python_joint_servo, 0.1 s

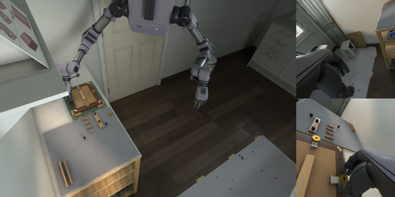R joints -10 41 83 58 -39 -26, 412 -519 64, 2 0 -100, 98 21 2, 28, tips 15 26 124, 22 69 125, 5 69 125, -11 40 65, -27 38 59. L joints -20 42 122 25 -59 24, 401 401 202, 0 -1 -100, -100 1 0, 34, tips 15 -23 124, 23 -71 125, 5 -71 125, -11 -40 66, -27 -38 60. Torso joints 709. Base. Camera 1288 117 1142, -68 -4 -73, -14 99 8
right.servo_j([-0.168, 0.724, 1.453, 1.017, -0.684, -0.453])
right.gripper.move(0.028)
right.move_thumb(0.015, 0.026, 0.124)
right.move_index(0.022, 0.069, 0.125)
right.move_middle(0.005, 0.069, 0.125)
right.move_ring(-0.011, 0.040, 0.065)
right.move_little(-0.027, 0.038, 0.059)
left.servo_j([-0.357, 0.736, 2.130, 0.439, -1.036, 0.421])
left.gripper.move(0.034)
left.move_thumb(0.015, -0.023, 0.124)
left.move_index(0.023, -0.071, 0.125)
left.move_middle(0.005, -0.071, 0.125)
left.move_ring(-0.011, -0.040, 0.066)
left.move_little(-0.027, -0.038, 0.060)
torso.move(0.709)
base.move(0.000, 0.000, 0.000)

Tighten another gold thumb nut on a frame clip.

right.servo_j([-0.028, 0.766, 1.279, 1.387, -0.916, -1.061])
right.gripper.move(0.023)
right.move_thumb(0.015, 0.029, 0.124)
right.move_index(0.022, 0.065, 0.125)
right.move_middle(0.005, 0.065, 0.125)
right.move_ring(-0.011, 0.040, 0.066)
left.servo_j([-0.355, 0.736, 2.130, 0.439, -1.036, 0.420])
left.move_middle(0.005, -0.071, 0.124)
left.move_little(-0.027, -0.038, 0.059)
